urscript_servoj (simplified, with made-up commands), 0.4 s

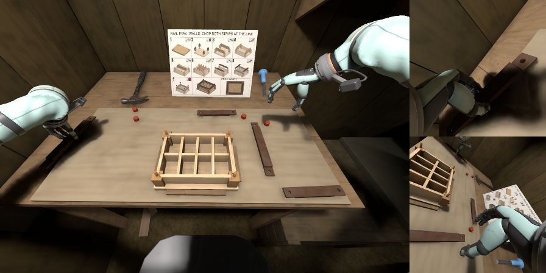R joints 81 82 -56 103 130 -74 5, 516 -238 185, 0 0 -100, 57 82 0, 60, tips 13 3 105, 20 75 105, 6 75 105. L joints 47 83 -40 98 93 -120 147, 488 516 48, 0 0 -100, -15 -99 0, 25, tips 13 -17 104, 17 -53 106, 3 -54 105. Torso joints 222. Base. Head 1 42. Camera 155 2 460, 63 1 -77, 1 -100 0
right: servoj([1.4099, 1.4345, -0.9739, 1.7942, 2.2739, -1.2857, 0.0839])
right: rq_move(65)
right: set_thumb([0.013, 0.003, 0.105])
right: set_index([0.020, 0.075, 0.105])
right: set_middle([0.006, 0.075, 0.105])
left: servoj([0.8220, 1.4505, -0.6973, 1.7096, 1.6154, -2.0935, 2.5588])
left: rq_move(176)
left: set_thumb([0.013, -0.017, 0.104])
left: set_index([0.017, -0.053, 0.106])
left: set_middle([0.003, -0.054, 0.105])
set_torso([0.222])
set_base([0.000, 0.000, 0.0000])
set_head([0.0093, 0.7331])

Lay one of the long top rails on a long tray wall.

right: servoj([1.4096, 1.4335, -0.9742, 1.7928, 2.2737, -1.2857, 0.0832])
right: rq_move(63)
right: set_middle([0.005, 0.075, 0.105])
left: servoj([0.9342, 1.4503, -0.7214, 1.9375, 1.7400, -2.2295, 2.6178])
left: rq_move(223)
left: set_thumb([0.015, -0.036, 0.100])
left: set_index([0.017, -0.041, 0.102])
left: set_middle([0.004, -0.049, 0.104])
set_head([0.0106, 0.7327])
